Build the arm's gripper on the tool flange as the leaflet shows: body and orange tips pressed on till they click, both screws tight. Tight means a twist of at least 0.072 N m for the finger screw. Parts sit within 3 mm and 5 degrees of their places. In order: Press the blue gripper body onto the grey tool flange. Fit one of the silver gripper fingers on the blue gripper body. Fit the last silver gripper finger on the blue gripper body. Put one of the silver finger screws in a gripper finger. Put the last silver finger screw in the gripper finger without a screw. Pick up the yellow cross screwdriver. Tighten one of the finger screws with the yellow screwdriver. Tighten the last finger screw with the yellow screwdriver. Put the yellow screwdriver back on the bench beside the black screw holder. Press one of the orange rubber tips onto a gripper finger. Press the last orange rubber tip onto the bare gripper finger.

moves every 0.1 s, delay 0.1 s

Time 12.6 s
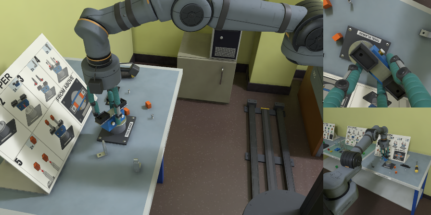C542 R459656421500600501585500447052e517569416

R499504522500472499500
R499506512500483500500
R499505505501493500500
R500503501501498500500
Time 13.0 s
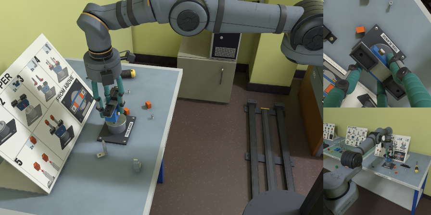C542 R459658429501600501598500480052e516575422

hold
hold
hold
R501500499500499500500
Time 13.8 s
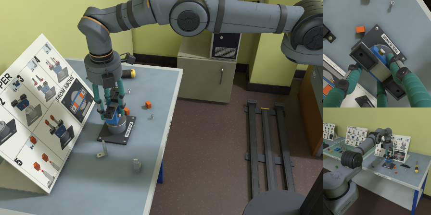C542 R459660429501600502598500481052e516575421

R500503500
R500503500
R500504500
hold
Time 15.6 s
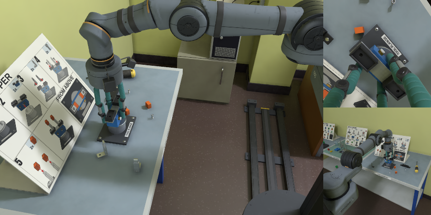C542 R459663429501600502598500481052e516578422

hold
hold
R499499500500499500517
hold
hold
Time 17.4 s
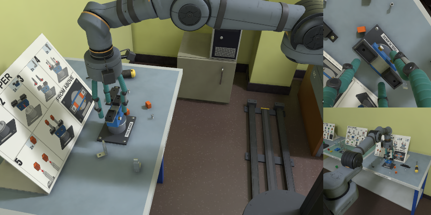C542 R459654429500600502598500482069e517572422

R516476471500498499460
R523488459499498500500
R529496451499497500500
R531500447500497499500
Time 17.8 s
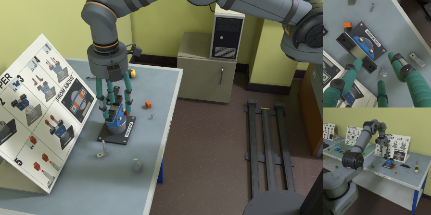C542 R467646414500600501599501485058e522554416

R531501446500497499500
R529505449499497499500
R525510457499498499500
R516522471
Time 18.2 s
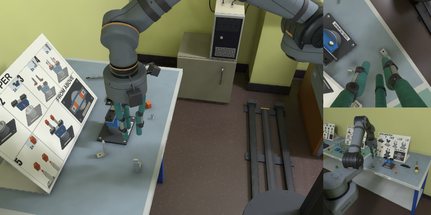C542 R479647392500600501599501489029e529543404

R508533483499499499500
R503531492
R501520497
R501509500
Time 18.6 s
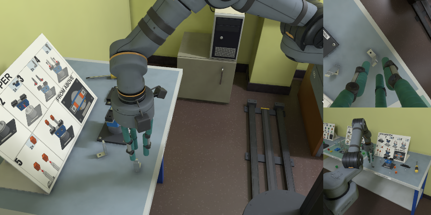C542 R483659385501600501599499490029e527548398

hold
hold
hold
R499505500
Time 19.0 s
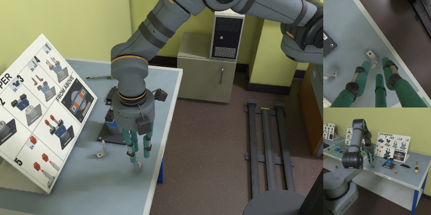C542 R483660385500600500600500490029e526549398

R499512501
R499520501e496515502
R498524501
R499524501
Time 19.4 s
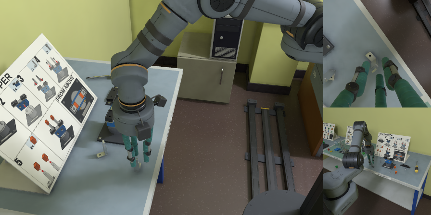C542 R483667385501600500600499490029e525553398

R499520500500500501500
R499513500
R499507500
hold
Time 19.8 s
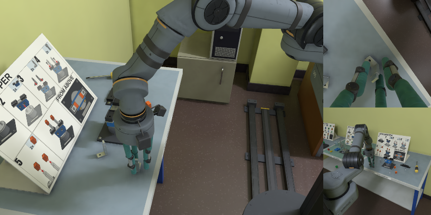C542 R482674385500600500600500490029e523559397

hold
hold
R500500500500500500477
hold
hold
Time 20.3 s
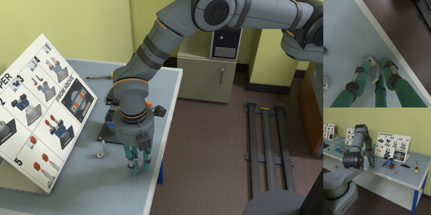C542 R482675385500600500600500490028e523560397

hold
hold
hold
hold
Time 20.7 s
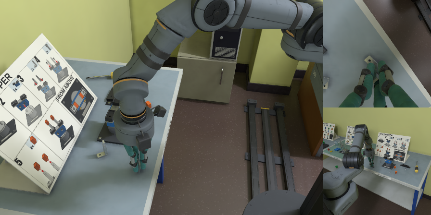C542 R482675385500600500600500490010e523560397

hold
R500500500500500500504
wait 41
R500499500
R500495500
R500489500
R500483500
R500480500
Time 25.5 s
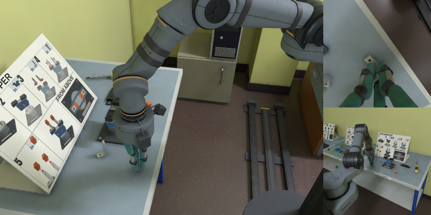C542 R482672385500600500600500490010e523558398

R500487500
hold
hold
hold
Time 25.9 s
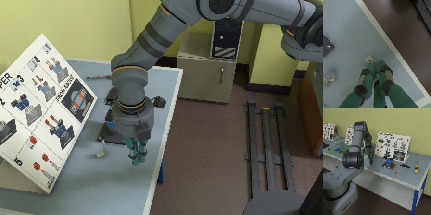C542 R482667385500600500600500490010e525554398

hold
hold
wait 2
R500499500
hold
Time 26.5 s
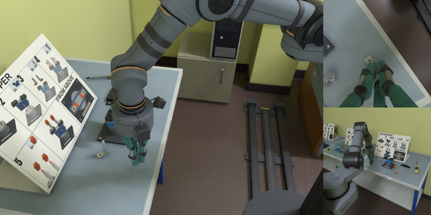C542 R482667385500600500600500490010e525554398

hold
hold
R499493503
R497484508
R494471518
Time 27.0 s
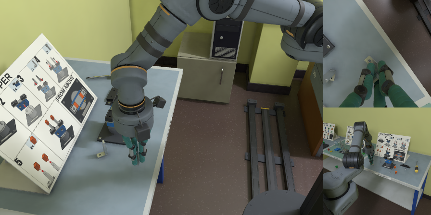C542 R482666386500600500600500490010e525553398

R490463527500501500500
R487463536500502500500
R484469542500502499500
R482480547500502499500
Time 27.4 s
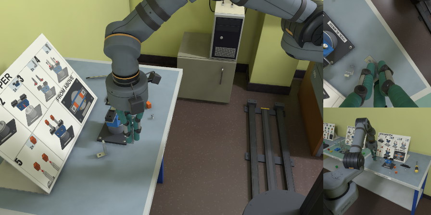C542 R478651397499600500599501489010e527546406

R480489552500503500500
R479494556
R480496556500502500500
R483500547501502501500
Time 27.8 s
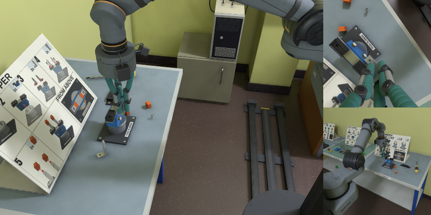C542 R469645419500600499599500485010e524550419

R487504536501502501500
R492506520
R496506508
hold
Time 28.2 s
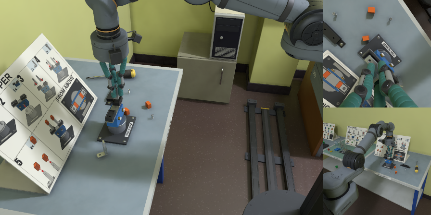C542 R464646435500600499598500483010e521559428

hold
R500500499
hold
hold
hold
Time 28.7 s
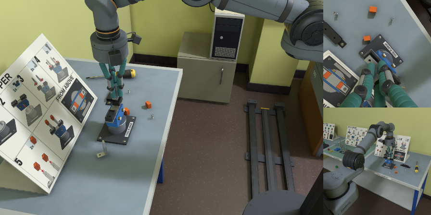C542 R464647435500600500599500483010e521560428

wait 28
R501501500
R501503500
R501503500500501500500
R501504500
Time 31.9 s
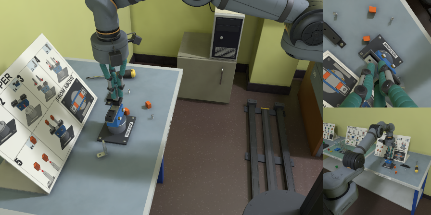C542 R464647435500600500599500483010e521559428

R500504500
R500504500
R501503500
R501503500
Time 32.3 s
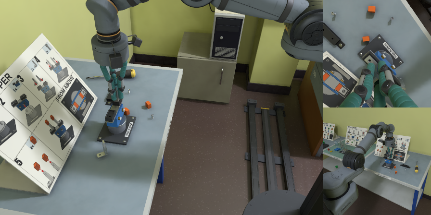C542 R464649435500600500598500482010e521560428

hold
hold
hold
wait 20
R500501500500500500518
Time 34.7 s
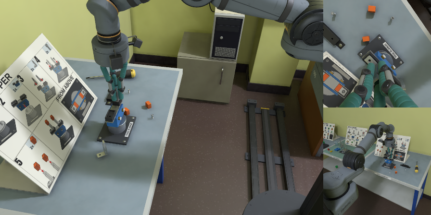C542 R464649435499600500598501482010e521560428

hold
R500500500
hold
hold
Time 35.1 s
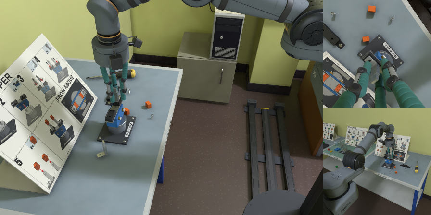C542 R464649435499600500598501482027e521560428

hold
R500499500
R500494500
R500486500
R500476500500502500500
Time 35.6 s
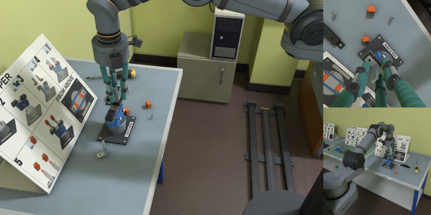C542 R464648435499600500598501482028e521559428

R500470498500506500500
R499473493500515499500
R498480489500525499504
R497491485500535500500
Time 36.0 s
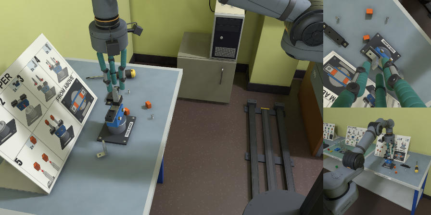C542 R464637434499600500596501471028e522555426

R497498483500542500500
R497500483499545500500
R496500483499546501500
R496500482500546501500
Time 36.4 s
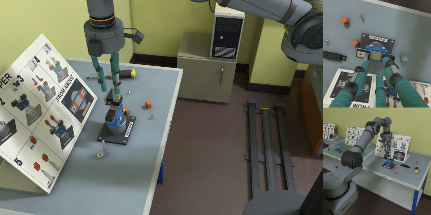C542 R462634427499600500563500422032e521554421

R496500482500546500500
R496501482499545500503
R496501482499545501500
R496500482499546501496
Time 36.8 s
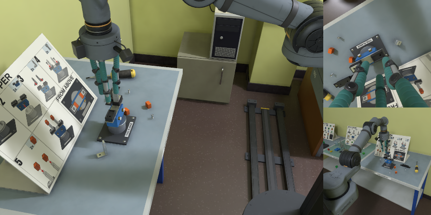C542 R461634419499600500498500400033e520555415

R496499482499546501500
R496500482499546501500
R496501482499545500500
R496500482499545500500
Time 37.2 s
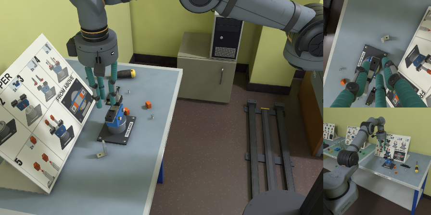C542 R459634411497600500435498424029e520555409

R496501483499545501500
R496506484499541501500
R496513486499535501500
R497527490499525500500
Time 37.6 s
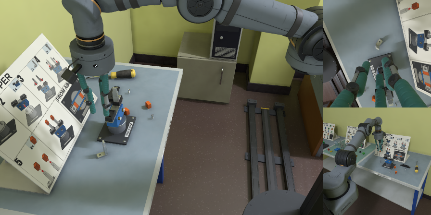C542 R458635404497600500402497481029e519559403

R499540494500514500500
R499545498500506500500
R499543498
R498532500
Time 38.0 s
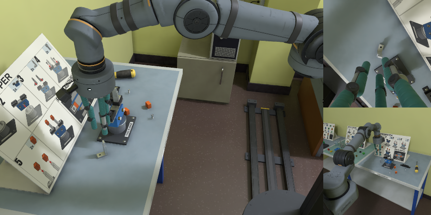C542 R457651401498600500400498506029e517567400

R498519500
R499508500
hold
hold
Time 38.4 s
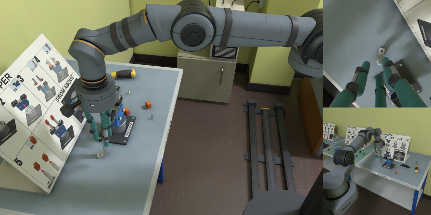C542 R457661401497600500400497506029e516573400

R500505500
R500511501
R500519501
R499524502
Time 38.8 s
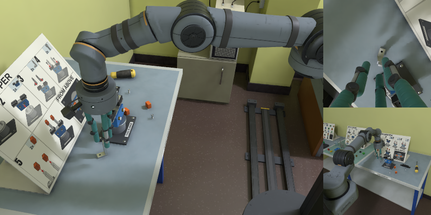C542 R457663401497600500400497506029e516574400

R499524502
R498520501
R498513500
R499507500500499501500
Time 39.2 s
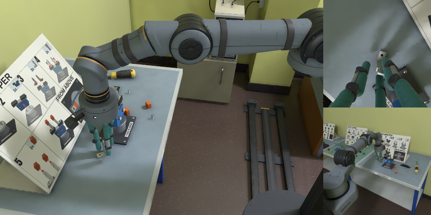C542 R457673401497600500400497506029e515583401

hold
hold
R500500500
R500501500500500500477
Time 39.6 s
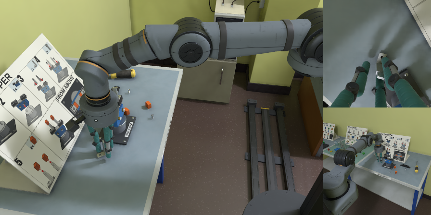C542 R456674401496600500400496505029e515583401

hold
hold
hold
hold
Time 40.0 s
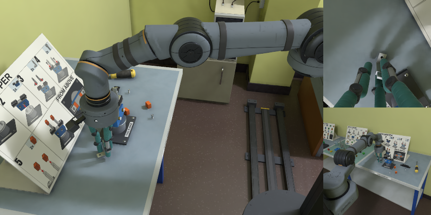C542 R456675401496600500400496505017e515583401

hold
hold
R500500500500500500496
R500499500
R500494500
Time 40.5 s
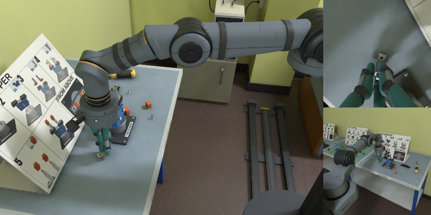C542 R456675401496600500400496505010e515583401

R501488499
R501482499
R502480499
R502486500
